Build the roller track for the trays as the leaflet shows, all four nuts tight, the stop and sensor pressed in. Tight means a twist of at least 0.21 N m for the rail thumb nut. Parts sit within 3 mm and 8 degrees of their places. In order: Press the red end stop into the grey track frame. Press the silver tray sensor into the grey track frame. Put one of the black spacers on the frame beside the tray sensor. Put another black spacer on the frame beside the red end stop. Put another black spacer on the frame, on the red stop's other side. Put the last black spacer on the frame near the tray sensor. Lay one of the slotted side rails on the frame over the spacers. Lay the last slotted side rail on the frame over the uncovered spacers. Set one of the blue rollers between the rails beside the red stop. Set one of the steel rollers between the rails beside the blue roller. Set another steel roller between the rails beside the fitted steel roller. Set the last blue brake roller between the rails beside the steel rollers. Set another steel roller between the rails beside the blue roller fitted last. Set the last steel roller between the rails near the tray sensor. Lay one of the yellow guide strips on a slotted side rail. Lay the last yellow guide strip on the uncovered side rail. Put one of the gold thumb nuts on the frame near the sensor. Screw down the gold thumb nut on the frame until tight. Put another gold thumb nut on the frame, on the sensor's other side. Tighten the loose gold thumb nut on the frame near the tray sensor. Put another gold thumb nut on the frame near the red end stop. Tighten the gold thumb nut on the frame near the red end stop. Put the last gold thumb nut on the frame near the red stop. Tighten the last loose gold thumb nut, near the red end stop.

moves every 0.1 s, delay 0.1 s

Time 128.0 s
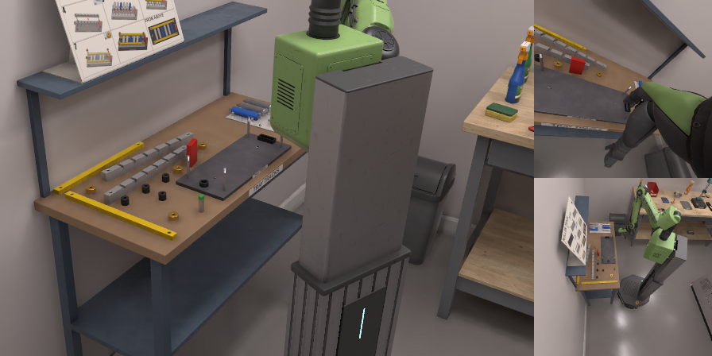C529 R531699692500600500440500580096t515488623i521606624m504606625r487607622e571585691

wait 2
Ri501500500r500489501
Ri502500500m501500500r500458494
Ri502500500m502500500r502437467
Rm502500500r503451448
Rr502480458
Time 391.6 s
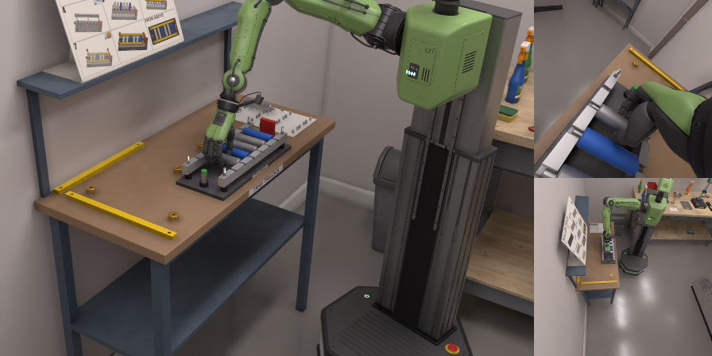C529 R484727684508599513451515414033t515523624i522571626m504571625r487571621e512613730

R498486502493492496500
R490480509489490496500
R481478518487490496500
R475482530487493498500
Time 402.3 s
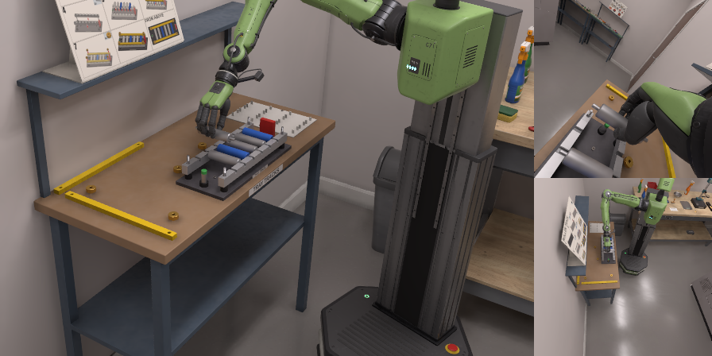C529 R478702674493599484452483414021t515528624i521565626m504565625r488564621e520610749

R500505499t499527490m501493498r500496499e500505500
R500512500e500512500
R500519500e500518500
R500526500e500522499
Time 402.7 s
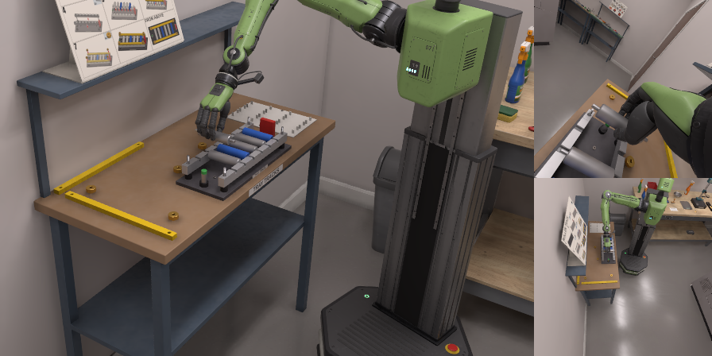C529 R478706674493599484452483414021t515528624i521565626m504565625r487565622e520615749

R500527499e499523499
R500525498e500522499
R500524498e500521499
R499521498e500521500
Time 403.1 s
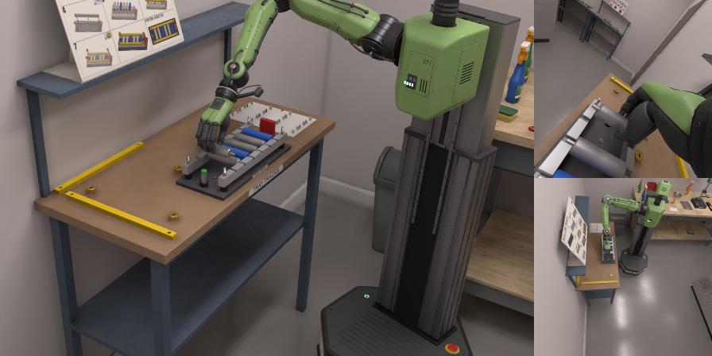C529 R478717674494599485452484414021t515528624i521565626m504565625r487565622e519626749

R499514498e500518500
hold
hold
R501499500
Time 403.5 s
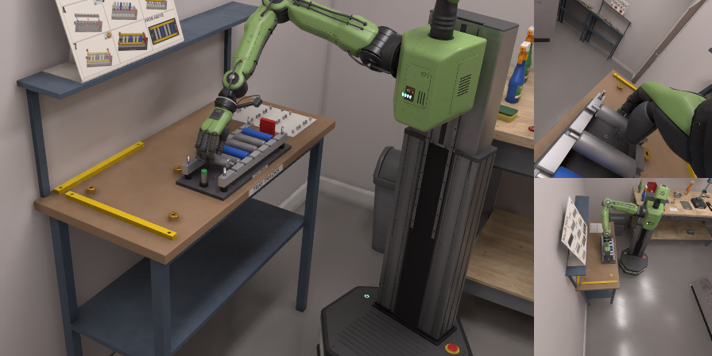C529 R478721673494599484452483414021t515528624i521565626m504565625r487565622e520630749

hold
hold
hold
hold
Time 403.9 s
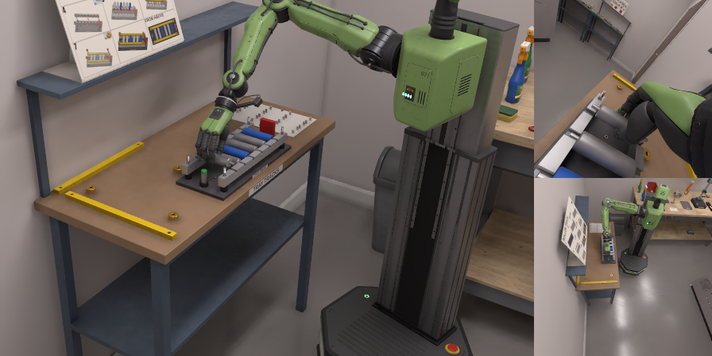C529 R478721674494599484452483414021t515528624i521565626m504565625r487565622e520630749

hold
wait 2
R500503500503500500500
R501505499506500499500
R501507498507500498500
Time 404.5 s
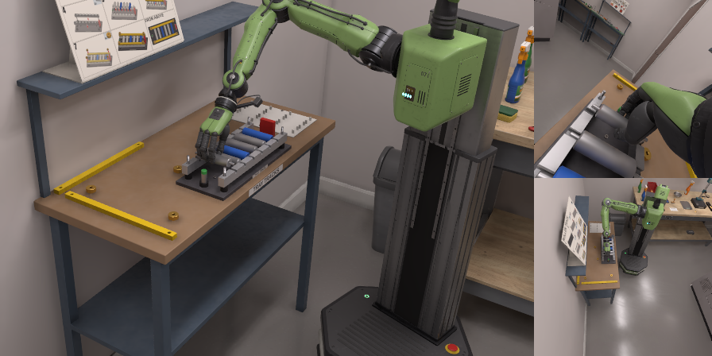C529 R478722674494599487452486413021t515528624i521565626m504565625r487565622e518628746

R500508498508500497500
R500508498507500497500
R499507498506500498500
R500505499504500498500
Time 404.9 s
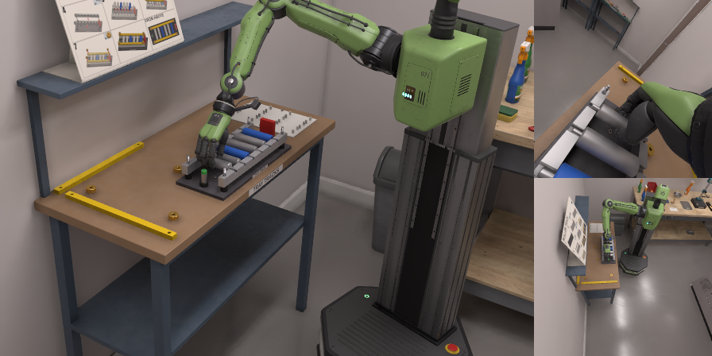C529 R478726673499600497452497412021t515528624i521565626m504565625r487565622e516624736

R500503499502500499500
Rt501527490i500483494r500495498
hold
R500500500500500500500
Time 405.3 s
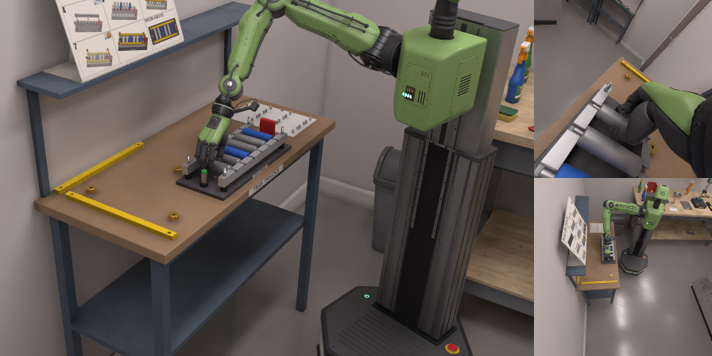C529 R478727673500600500452500413021t515528624i522565626m504565625r487565621e515623733

hold
Rt500521493i499488496m500495498r500496499
Rt500507498i499496499m500498499r500499500
Rt500499500i500501500m500501500r500501500
R500501500t500498500i500502500m500502500r500502500
Rt500497500i501503500m500503500r500504500
Rt500497500i500504500m500504500r500504500
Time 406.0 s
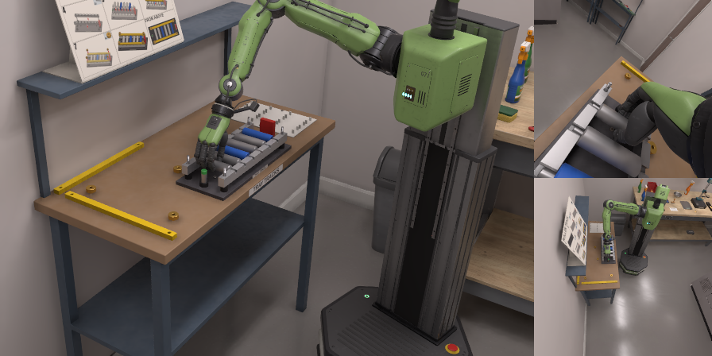C529 R478727673500600501452500413027t515525624i522567626m504567625r487567622e515623733

Rt500497500i500504500r500504500
Ri499502500
R501499499
R500493500497496499500
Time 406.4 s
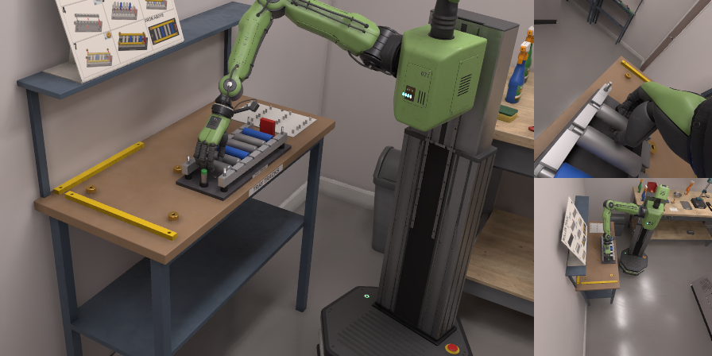C529 R478727673500600500452500412033t515522624i522571626m504570625r487571622e515623733

R499487501495493498500r501500500
R496480504492491496500
R492476507489491495500
R482476514488497495500t500501500
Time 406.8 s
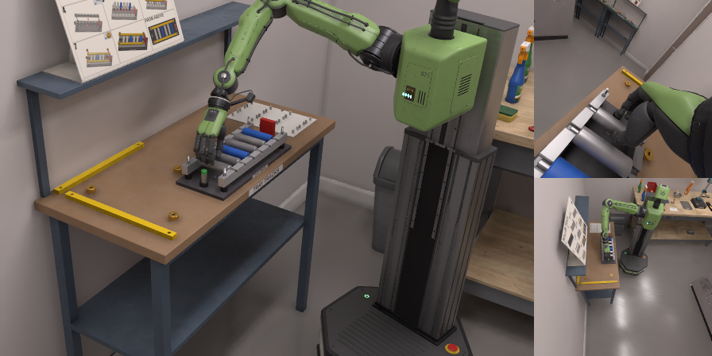C529 R476719675505599489462492408033t515522624i521571626m504570625r488571622e518625743

R473482521489503497500
R467493524495509500500
R464503525501514502500
R464510526504516504500
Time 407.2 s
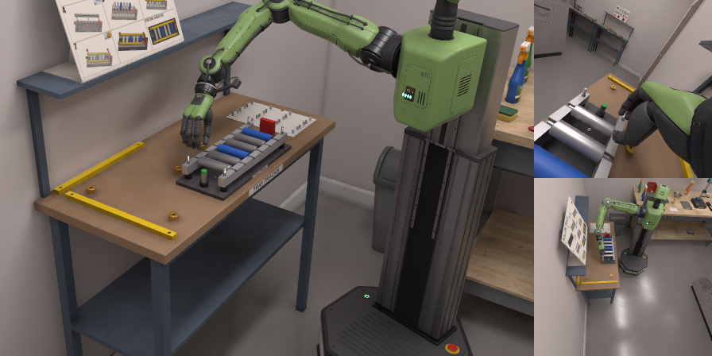C529 R463715685504598480452484414032t515523624i521571626m504570625r488571622e520631750

R466513528505516505500
R469514530505515505500
R473513531505514505500
R478510526504512504500
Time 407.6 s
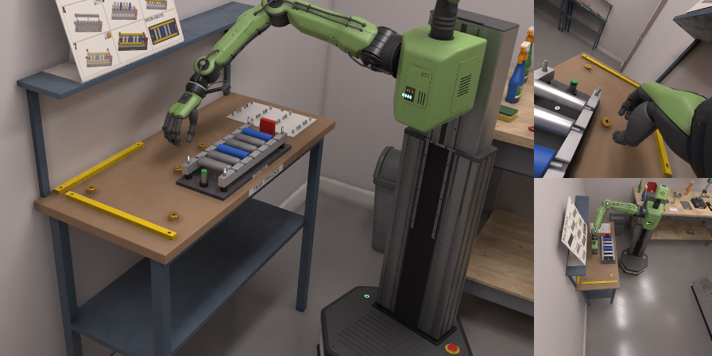C529 R450721698494599487435486425032t515523624i521571626m504570625r488571622e519634751

R484506520503509503500
R491503511
hold
hold
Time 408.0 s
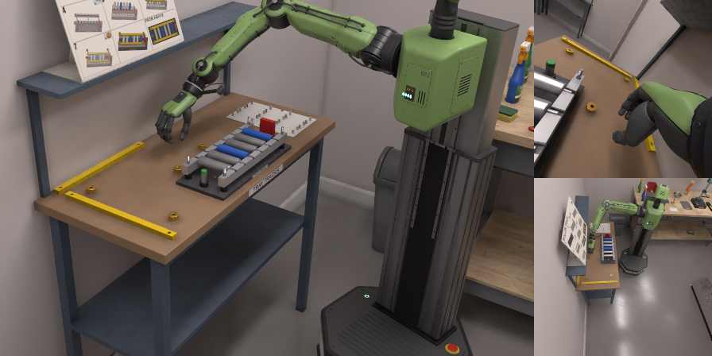C529 R446723704490599490429487430032t515523624i521571626m504570625r488571622e519635751

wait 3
R500500499
hold
hold
R500500499
hold
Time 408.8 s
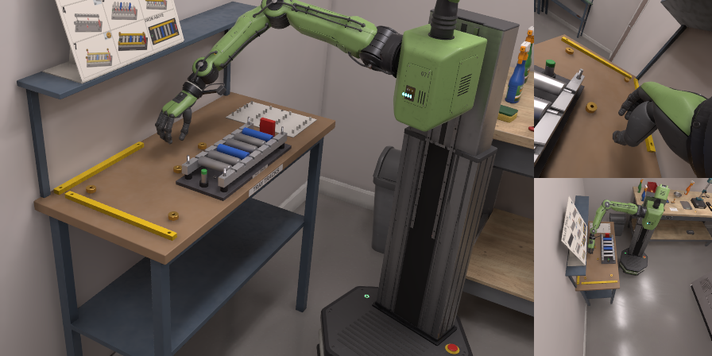C529 R446723704491599491430487430032t515523624i521571626m504570625r488571622e519635751

B500500501
B504500508
B512500522
R500500498 B521501538
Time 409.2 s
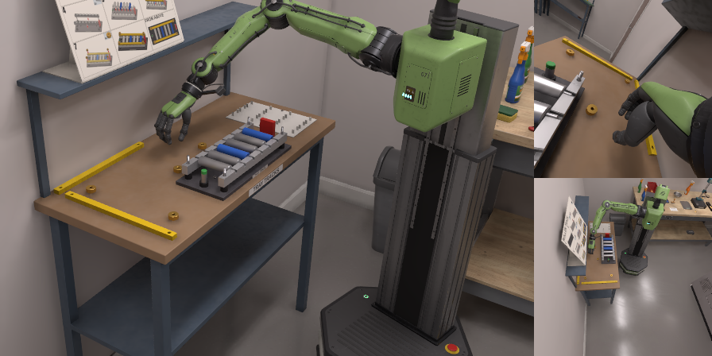C529 R445722698490599490432486428032t515523624i521571626m504570625r488571622e516635746

R499501495 B529501551
B535502560
B539502568
R501499499 B540503572
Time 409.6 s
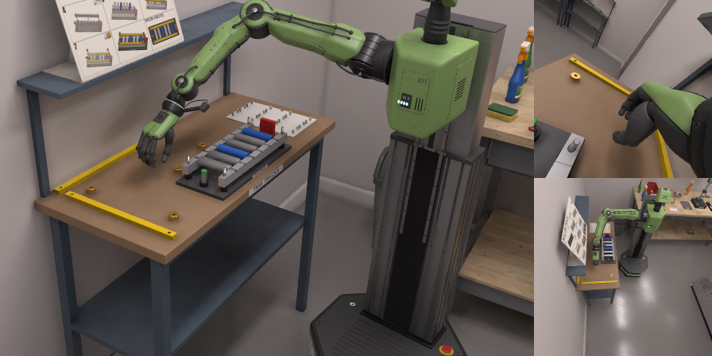C529 R437723653493599488445486418032t515523624i521571626m504570625r488571622e499635714

B540503572
B539503568
B536502560
R501499501 B530502551
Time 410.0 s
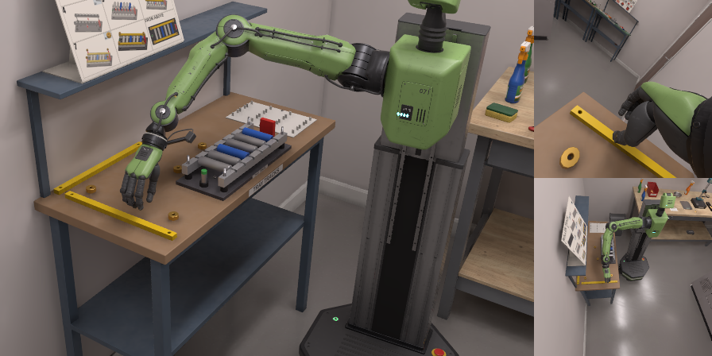C529 R439723600495599488463487408032t515523624i521571626m504571625r488571622e487635673

R501499502 B522501539
B513501524
R500499504 B505500509
hold
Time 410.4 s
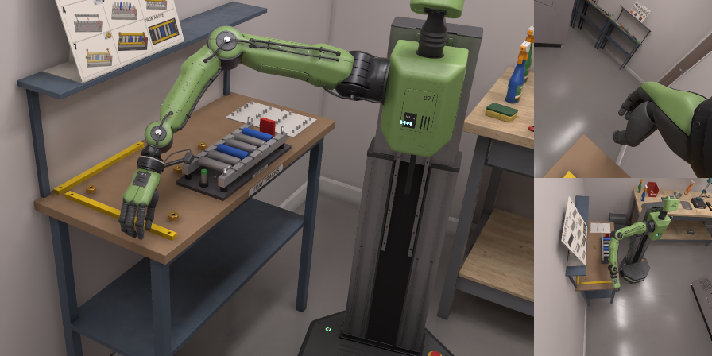C529 R442723580496599488471487405032t515523624i521571626m504571625r488571622e485635656

hold
hold
hold
R500501499
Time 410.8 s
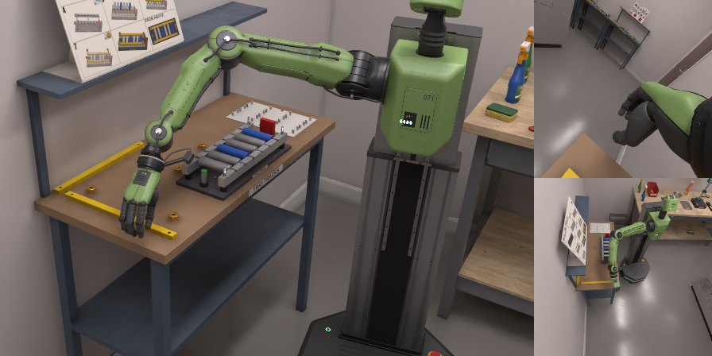C529 R442723581496599487470487405032t515523624i521571626m504571625r488571622e485635657

R500504501
R500508501e500508500
R500509500e500509500
hold
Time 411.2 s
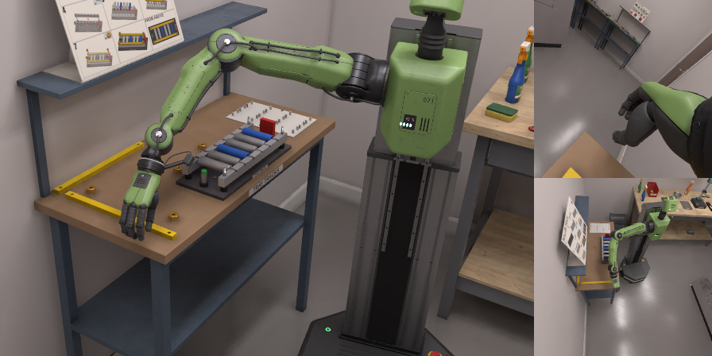C529 R442726581496599487470486405032t515523624i521571626m504571625r488571622e485638657

hold
hold
hold
hold
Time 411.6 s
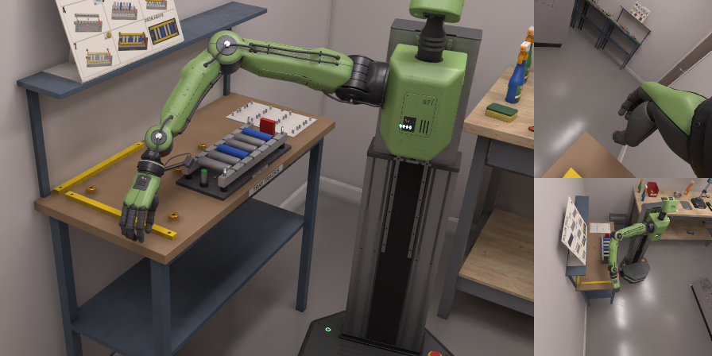C529 R442726581496599487470486405032t515523624i521571626m504571625r488571622e485638656

R490503508501502499500
R480506518502504498500
R473508527503505497500
R470508533504506497500
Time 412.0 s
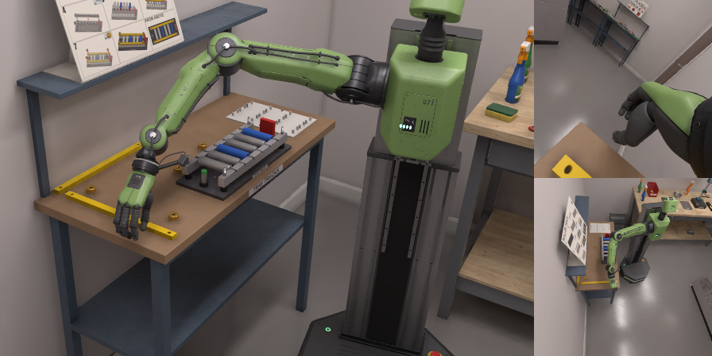C529 R435728588498599490466490407032t515523624i521571626m504571625r488571622e485641658

R469506536504506496500
R471504538504506496500
R474502539505506496500
R477500540506505496500
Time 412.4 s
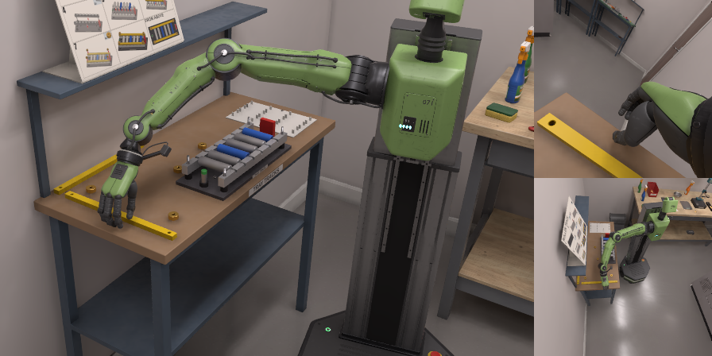C529 R424730605504600495457497410032t515523624i521571626m504571625r488571622e484645660

R482499535508504496500
R487499528509503496500
R492501519508502498500
R496504513505501500500
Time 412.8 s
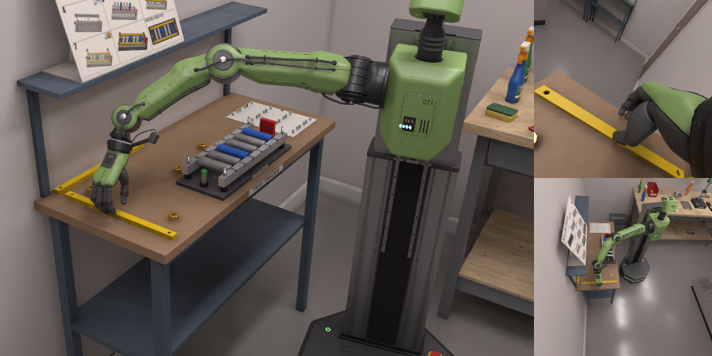C529 R419730619510599506453510412032t515523624i521571626m504571625r488571622e484647658

R498506508
R500506505500501501500
hold
hold
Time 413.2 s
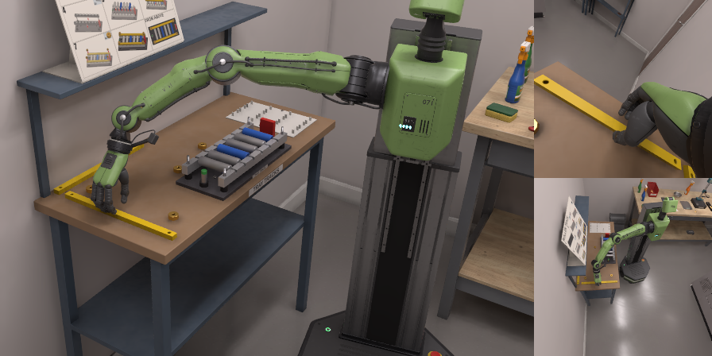C529 R419732621509599507452510413032t515523624i521571626m504571625r488571622e484648659

hold
R500500499
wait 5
R500499501
hold
hold
